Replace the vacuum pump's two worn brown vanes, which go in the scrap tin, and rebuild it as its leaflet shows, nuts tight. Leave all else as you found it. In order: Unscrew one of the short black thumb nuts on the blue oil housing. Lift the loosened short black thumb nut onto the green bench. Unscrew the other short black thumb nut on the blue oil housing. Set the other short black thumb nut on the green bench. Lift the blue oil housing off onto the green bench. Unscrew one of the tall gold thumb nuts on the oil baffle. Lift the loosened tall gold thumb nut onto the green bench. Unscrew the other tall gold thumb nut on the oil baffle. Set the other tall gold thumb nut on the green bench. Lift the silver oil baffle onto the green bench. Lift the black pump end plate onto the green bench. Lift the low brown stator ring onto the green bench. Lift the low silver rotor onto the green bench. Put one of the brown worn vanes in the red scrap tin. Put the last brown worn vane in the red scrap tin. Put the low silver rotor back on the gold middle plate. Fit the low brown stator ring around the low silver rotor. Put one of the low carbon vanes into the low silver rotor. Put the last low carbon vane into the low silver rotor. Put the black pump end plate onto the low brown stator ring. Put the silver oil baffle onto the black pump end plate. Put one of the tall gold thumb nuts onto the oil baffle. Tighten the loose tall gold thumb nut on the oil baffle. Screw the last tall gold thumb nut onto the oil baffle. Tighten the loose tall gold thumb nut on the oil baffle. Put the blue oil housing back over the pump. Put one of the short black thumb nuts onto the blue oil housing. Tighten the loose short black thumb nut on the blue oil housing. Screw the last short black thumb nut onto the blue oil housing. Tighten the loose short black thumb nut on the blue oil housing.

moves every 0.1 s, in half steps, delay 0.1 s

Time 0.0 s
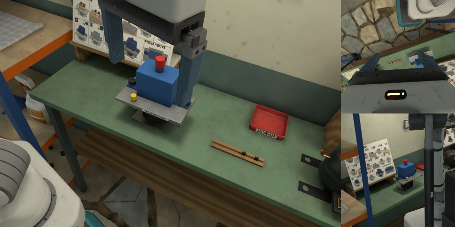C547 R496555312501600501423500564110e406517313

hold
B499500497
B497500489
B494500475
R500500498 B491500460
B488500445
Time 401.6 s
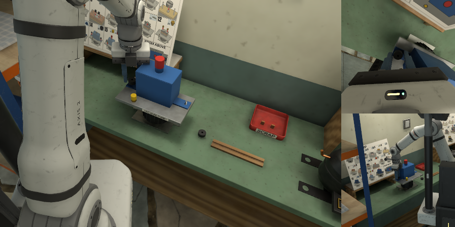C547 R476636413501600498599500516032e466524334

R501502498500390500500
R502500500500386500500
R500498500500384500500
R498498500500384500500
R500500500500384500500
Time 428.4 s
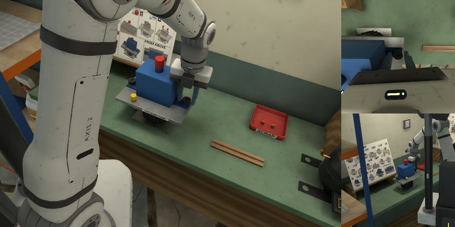C547 R521636392500600498595499469032e480523325

R500498500500430500500
R498498500500398500500
R498498499500386500500
R500500498500384500500
R500500500500384500500
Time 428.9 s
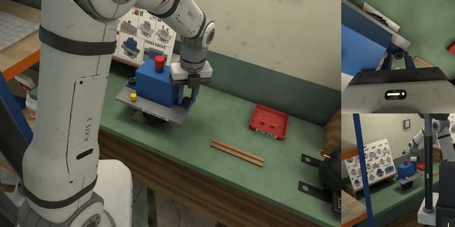C547 R520636391501600498595499533032e480523325

R500502502500386500500
R500502500500386500500
R500500500500384500500
R500498500500384500500
R500500500498386500500
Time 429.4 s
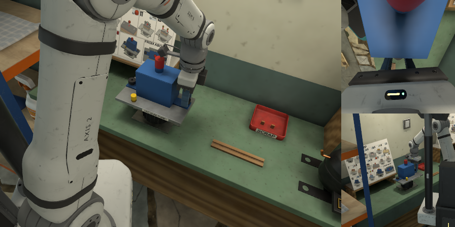C547 R520636389502600501518499598032e480523325

R502500500498386500500
R502500500500384500500
R500498498500384500500
R498500500500384500500
R499500502500384500500
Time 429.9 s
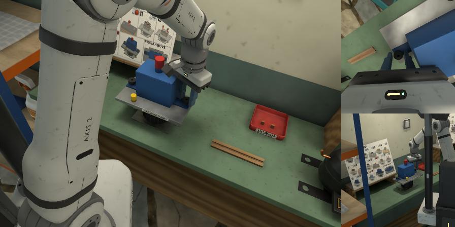C547 R522636387501600502423499564032e480523325

R500500502500386500500
R500500500500386500500
R500500500500384500500
R500500500500384498500
R500500500500384498500
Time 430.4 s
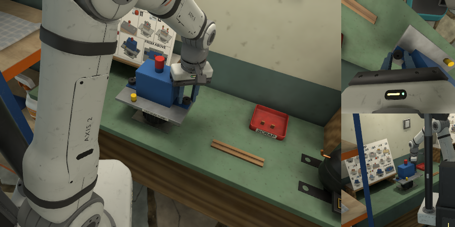C547 R524636389499600502407499464032e480523325

R498500499500386500500
R500500500500386500500
R502498500500384500500
R500498500500384500500
R500500500500386500500
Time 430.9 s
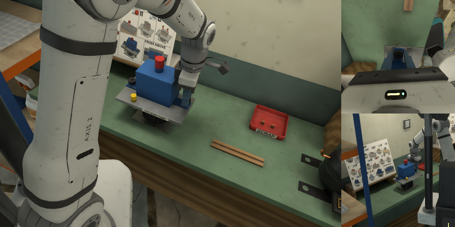C547 R525636391498600500485500401032e480523325

R500500500500410500487
R500500500500454500500
hold
hold
hold
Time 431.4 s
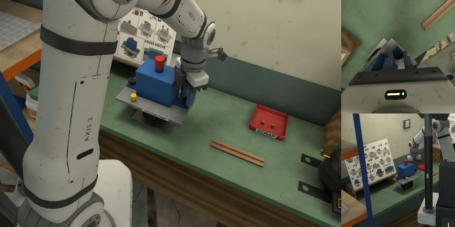C547 R523636392499600499546499411024e480523325

hold
R498498500500500500495
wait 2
R498498500500548500500
R498500500500594500500
R498498500500614500500
R498498500500616500500
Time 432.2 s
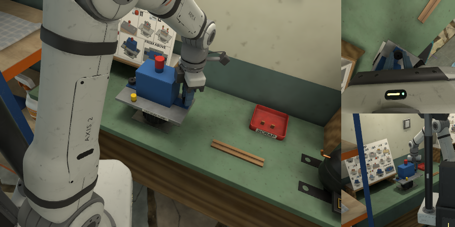C547 R524636392498600499515499401023e480523325

R499500502500618500500
R500500502500618500500
R500500502500616500500
R500500502502616500500
R500500500502616500500
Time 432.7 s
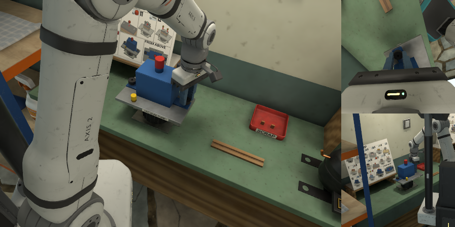C547 R525636389499600501421499439023e480523325

R500500500500616500500
R500500500500616500500
R500498500500616500500
R500498498500616500500
R500498498500616500500
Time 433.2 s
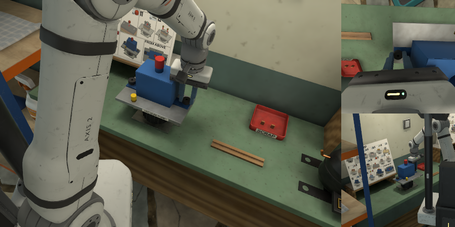C547 R523636388500600502408500539023e480523325

R500498498500616500500
R500498498500614500500
R500498498500614500500
R500498500500616500500
R500500500500616500500
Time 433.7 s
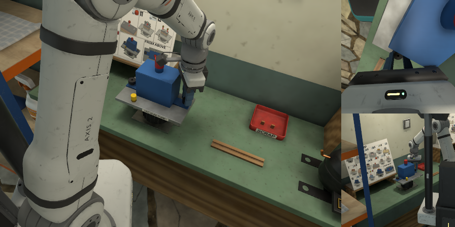C547 R521636388502600501488500599023e480523325

R500500500500616500500
R500498500500616500500
R500498500500616500500
R500498500500614500500
R500500500500614500500
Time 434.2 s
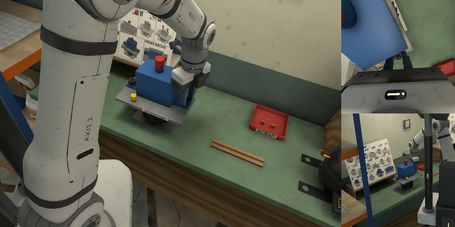C547 R520636391501600499581500558023e480523325

R500500500500616500500
R500500500500608500500
R500500500500568500500
R500500500500526500500
hold
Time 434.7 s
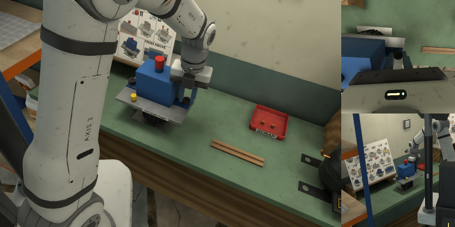C547 R521636392500600498596500471023e480523325

hold
R500500500500500500515
R500500500500500500509
hold
hold
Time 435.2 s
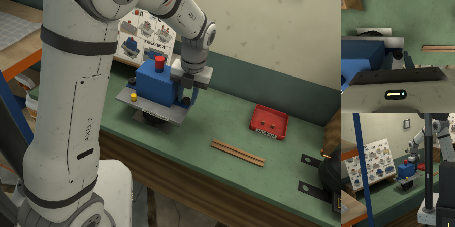C547 R521636392500600498595500469035e480523325

hold
hold
R500498500500492500500
R498498500500452500500
R498500500500410500500
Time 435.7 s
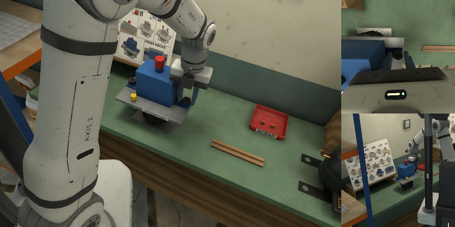C547 R521636392500600498596500471032e480523325

R500500500500390500500
R502500500500386500500
R502500500500384500500
R500500498500384500500
R500500498500386500500
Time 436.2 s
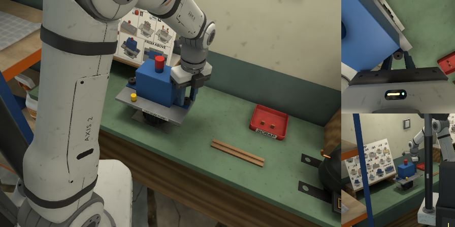C547 R520636391502600499580500561032e480523325

R500500500500386500500
R500500500500384500500
R500500500500384500500
R500500500500384500500
R500500500500386500500
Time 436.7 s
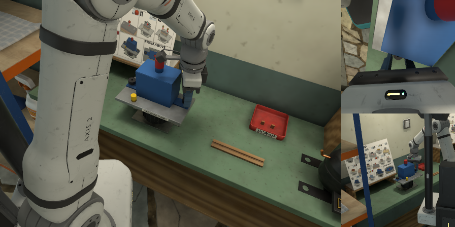C547 R520636388502600501486499599032e480523325

R500500500500386500500
R500500500500384500500
R500500500500384500500
R500500500500384500500
R500500500500384498500
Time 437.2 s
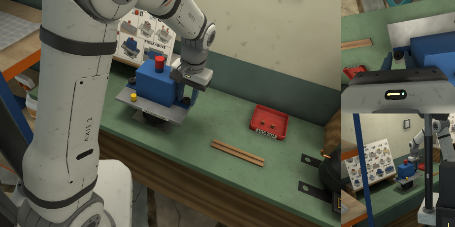C547 R523636387500600502407499537032e480523325

R500500502500386498500
R500500502500386500500
R500500502500384500500
R500498500500384500500
R500498498500384500500
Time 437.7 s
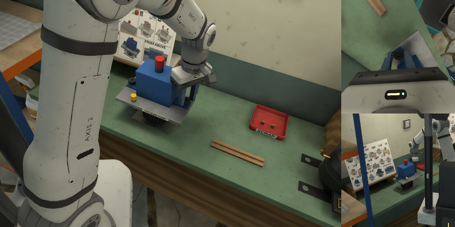C547 R525636390498600501422500437032e480523325

R500500498500386500500
R500500498500386498500
R500500498500384498500
R500498498500392500487
R500498500500432500500
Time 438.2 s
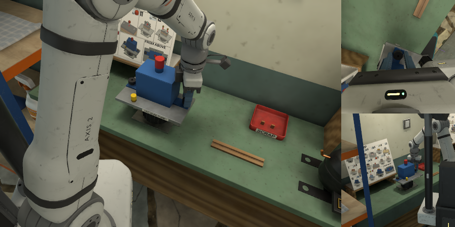C547 R524636392499600499517499401032e480523325

R500500500500474500500
R500500498
hold
R500500498500502500495
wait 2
R500500500500546500500
